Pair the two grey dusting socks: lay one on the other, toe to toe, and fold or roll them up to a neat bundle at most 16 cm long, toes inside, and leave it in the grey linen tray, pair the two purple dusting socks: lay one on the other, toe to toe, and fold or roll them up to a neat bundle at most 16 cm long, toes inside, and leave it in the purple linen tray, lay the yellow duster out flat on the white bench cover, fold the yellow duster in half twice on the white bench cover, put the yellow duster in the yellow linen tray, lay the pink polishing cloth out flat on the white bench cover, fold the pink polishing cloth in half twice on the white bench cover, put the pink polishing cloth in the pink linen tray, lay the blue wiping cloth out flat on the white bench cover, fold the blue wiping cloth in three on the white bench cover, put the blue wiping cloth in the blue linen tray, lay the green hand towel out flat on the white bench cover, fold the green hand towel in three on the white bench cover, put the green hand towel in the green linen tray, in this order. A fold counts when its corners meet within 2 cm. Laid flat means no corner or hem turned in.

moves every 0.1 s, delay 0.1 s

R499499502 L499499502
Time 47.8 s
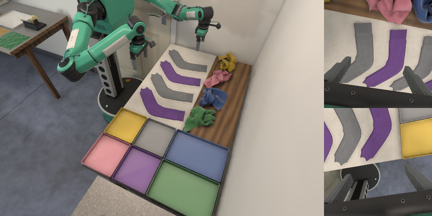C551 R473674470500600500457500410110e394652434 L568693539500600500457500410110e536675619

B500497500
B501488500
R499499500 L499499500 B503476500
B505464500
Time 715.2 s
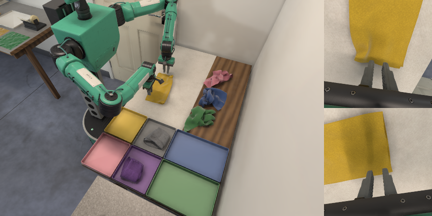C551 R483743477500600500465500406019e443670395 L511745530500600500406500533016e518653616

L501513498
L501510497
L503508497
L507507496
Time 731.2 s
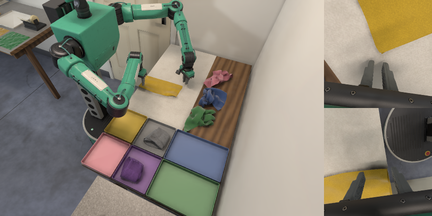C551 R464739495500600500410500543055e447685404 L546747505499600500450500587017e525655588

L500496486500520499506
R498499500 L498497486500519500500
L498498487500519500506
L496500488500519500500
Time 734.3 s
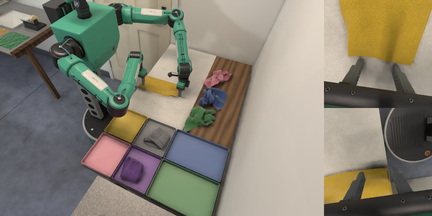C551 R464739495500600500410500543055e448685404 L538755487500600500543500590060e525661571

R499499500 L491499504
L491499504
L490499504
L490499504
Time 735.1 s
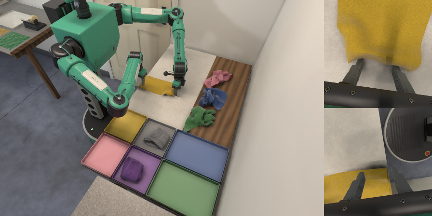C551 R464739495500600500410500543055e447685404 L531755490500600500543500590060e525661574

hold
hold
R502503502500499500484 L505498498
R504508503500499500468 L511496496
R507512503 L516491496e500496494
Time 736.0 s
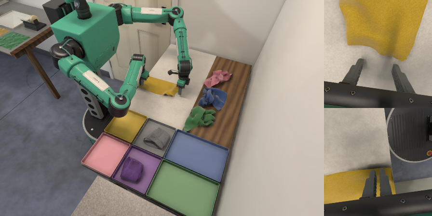C551 R467745497500600500409500542008e448688407 L539750488499600500539500592060e525658573

R503519501 L507473506500482499500
R501515499 L503478505500485500500
R500511499 L501483504500488500500e500490502
R500506499 L499491503500493500500
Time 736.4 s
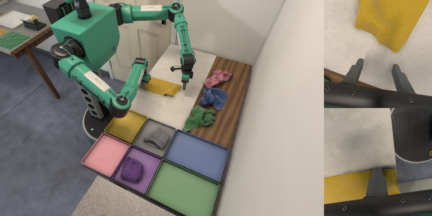C551 R469753498499600500409500542000e448692408 L543739490500600500515500599060e525653577

R499502500
R496501500
R493500500
R490500499
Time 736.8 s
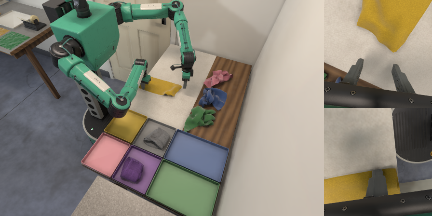C551 R469755498500600500409500542000e447692408 L543737491500600500509500600060e525651578

R489500499
R489500500
R489500500
R489501500
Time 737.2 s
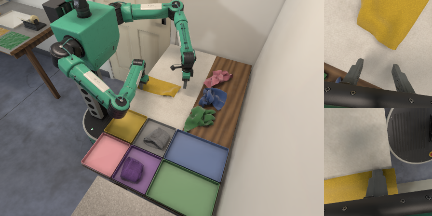C551 R466755498500600500409500542000e446693407 L543737491500600500509500600060e525651578

R489501500
R490501500
R492500500
R494500500
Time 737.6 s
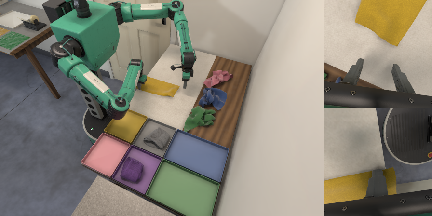C551 R462755498500600500409500542000e445693407 L543737491500600500509500600060e525651578

hold
hold
hold
R499492499 L495497504500496500500
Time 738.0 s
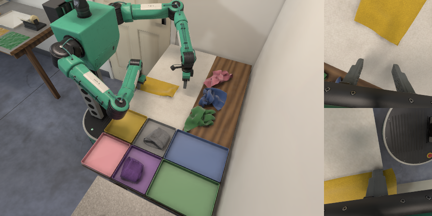C551 R461755498500600500409500542000e445694407 L543737491500600500509500600060e525651578

R500483498 L491495508499492499503
R502474496501500499500 L488494512499489499500
R504471493502500498514 L485493514499487499495
R507468489504500495510 L483493516499485499500
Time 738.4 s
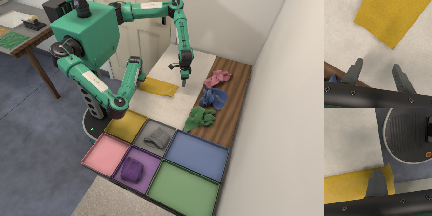C551 R462747496501600501409500542000e446691406 L539736495501600499497501600063e525650581

R511468486507499493520 L481493517499483499497
R515469482510499490500 L480492518499482498500e497491519
R518472478512499488513 L480491518498482498500e496490519
R520475475512499488500 L480491518498482499500
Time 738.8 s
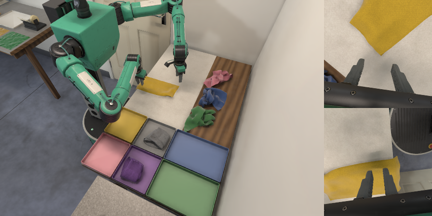C551 R468734490512599512409506542031e440684396 L532733502504600497473504596057e524647590

R521479474512498488511 L481491517499482499500
R521483475511498489500 L483492516499484499500
R518487477510499490511 L484494514499486499503
R516490480508500492500 L486495513499488499500
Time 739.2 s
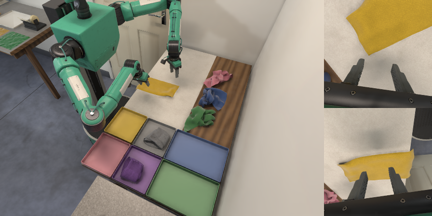C551 R476726479527592529410514541053e423682382 L524730509507600496450507587059e522644598

R513493484506500493500 L489495511500490500495
R507496491504500496500 L493497507500494500500
R502498497
hold
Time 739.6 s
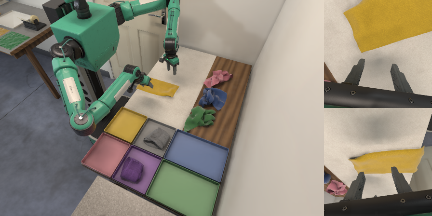C551 R481724474534587536411517542055e413682376 L521728512508600496440508580055e521643602

hold
hold
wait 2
B499500500
B492504500
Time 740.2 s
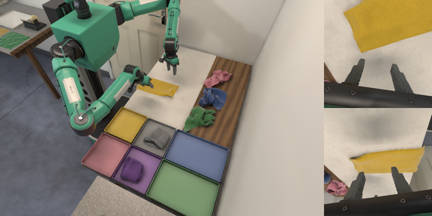C551 R481724474534587536411517542055e413682376 L521728512508600496440508580055e521644602

B479511500
B466518500
R496497505 B455523500
B451525500
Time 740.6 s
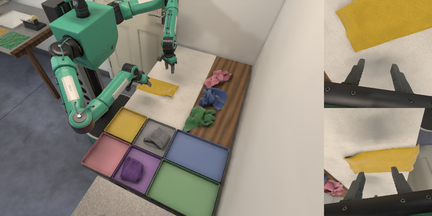C551 R474724482534587536411517542055e404682387 L514729521508600497441507580055e512643614

B452524499
B460521499
B471515500
B485508500
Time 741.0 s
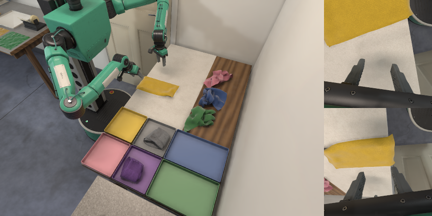C551 R462723498534587535411518543055e394682400 L502728537508600496441508580055e503644626

hold
hold
hold
hold
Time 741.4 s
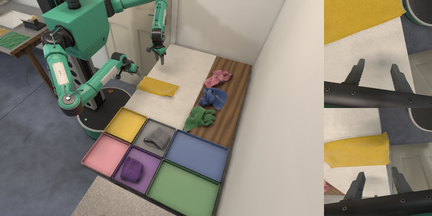C551 R460724501534587536411517543055e391682404 L500729539508600496441507580055e500644629

hold
hold
hold
hold
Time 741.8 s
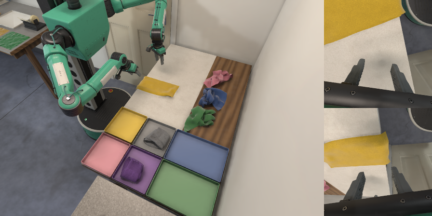C551 R460724501534587536411517543055e391682404 L499728540508600496441508580055e500643630

R498499501
R496498505502500501500
R493498510505499502500e500499500
R490497515508499504500e500498499
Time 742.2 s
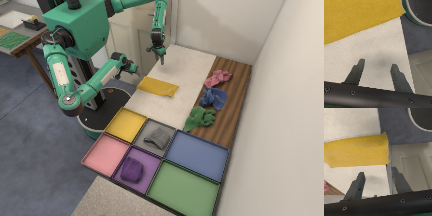C551 R459723502534587537411516543055e391682404 L500729540508600496441508580055e500644630

R487494520511499506500e500497499
R484492525514499508500e500497499
R481489529517499509500e500497499
R479485531520500511500e499497498
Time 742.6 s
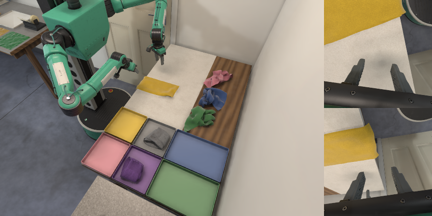C551 R455722510526583550410502543055e392681403 L500728540508600496441508580055e500643629

R478480532523502513500e499496498
R479475533525503514500e499495498
R481470532526505516500e499495499
R485465530527508518500e499495499
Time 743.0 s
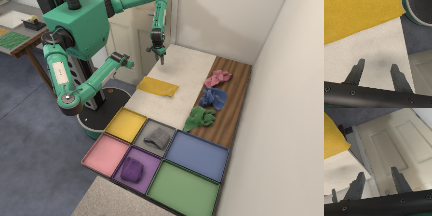C551 R445713525513564576414469540055e391678403 L500728540508600496441508580055e500644630

R490461527528510520500e499495499
R496460522528513522500e499495498
R504461515528516524500e498495498
R512464509527518526500e498497498
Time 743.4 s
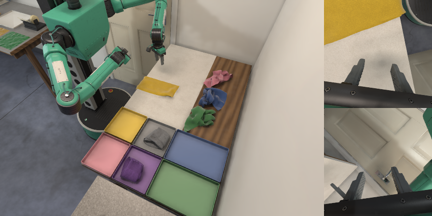C551 R442699534511537592432435534055e391676402 L500728540508600496441508580055e500644630

R520469503525521527500e498497499
R525477496522523528500e498497500
R529487490520525529500e497497498
R531498484517526530500e498497499
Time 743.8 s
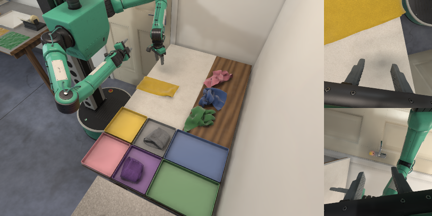C551 R450686536530511595472406520055e391673401 L500728540508600496441508580055e500643630

R531508478514527531500e498496499
R528519474511527531500e498495498
R522527471508527531500e499494499
R516535469505526531500e499493499
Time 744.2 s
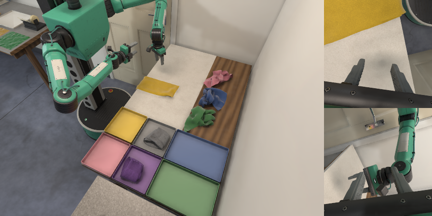C551 R464690525563515576526403497055e390670400 L500729540508600496441508580055e500644630

R508540468502525530500e499493499
R500542468499523529500e499493499
R492542470498521528500e500493499
R487540472497519526500e501493499
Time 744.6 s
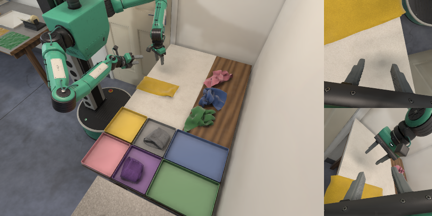C551 R467705514573539555557420482055e389668400 L500728540508600496441508580055e500643629

R483536474495517524500e502493500
R480532476495514521500e501494501
R479527480495511519500e500495499
R480522483495509516500e501496500
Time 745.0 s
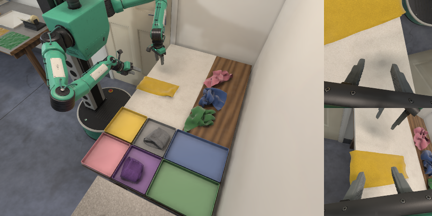C551 R461721502566566535575442468055e389666399 L500728539508600496441508580055e500643629

R482516486496508513500
R485512490497506510500
R489508494498504507500
R494503497499502504500
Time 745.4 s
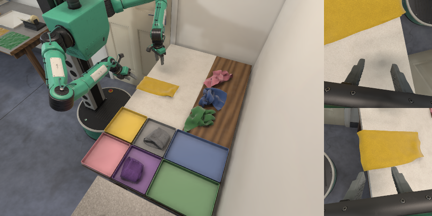C551 R454729496555580524581455462055e388665399 L500729540508600496441508580055e500643629

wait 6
R499499501
hold
hold
R499500501 L503500494500504500500
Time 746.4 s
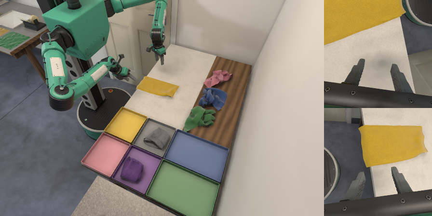C551 R452730495553582522582458461055e388664399 L500729540508600496441508580055e500643629

L506501488501509500503
L509502483501512501500
L511501480501513501497
L511502478501514500500
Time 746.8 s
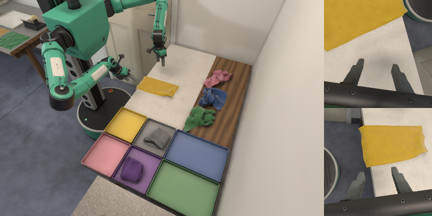C551 R452730495553582522582458461055e389665399 L502729535507600497449506586058e501644625

L512503477501515500500
L513505475501516501500
L514506474500517501500
L514506474500517500500e503508471
